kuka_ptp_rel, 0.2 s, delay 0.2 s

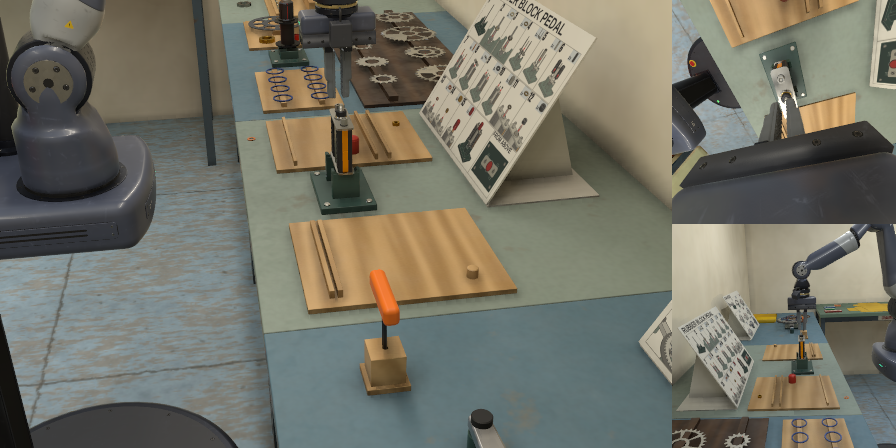R joints -2 26 91 0 63 -88, 478 18 1032, 0 0 -100, 100 1 0, 10. Torso joints 540. Base. Camera 295 -1205 1456, 13 87 -47, 99 -15 -2

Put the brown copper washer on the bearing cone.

PTP_REL {A1 -4.35, A2 -1.44, A3 2.86, A4 0.12, A5 -1.28, A6 4.31}
GRIP(21.3)
